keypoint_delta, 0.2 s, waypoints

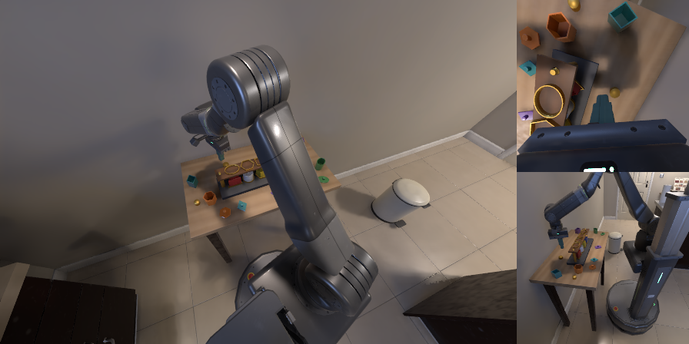R -167 579 528, 0 100 0, -70 0 71, 0. Base. Head 54 52. Camera 1519, 0 79 61, 100 0 0

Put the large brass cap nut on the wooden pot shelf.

R500528517513499461487499540 B500500500
